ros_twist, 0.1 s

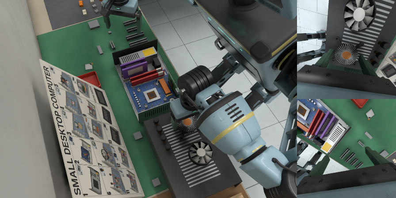R 401 -278 957, 0 0 -100, 70 -71 0, 110. L 397 142 906, 0 0 -100, 99 -14 0, 78. Base. Camera 668 400 1641, -24 -45 -86, -87 50 -2

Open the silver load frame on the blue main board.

right_twist: {linear: {x: 0.000, y: 0.000, z: 0.000}, angular: {x: 0.00, y: 0.00, z: 0.00}}
right_gripper: {position: 0.110}
left_twist: {linear: {x: 0.025, y: -0.164, z: 0.052}, angular: {x: 0.00, y: 0.00, z: 0.00}}
left_gripper: {position: 0.078}
cmd_vel: {linear: {x: 0.000, y: 0.000}, angular: {z: 0.00}}
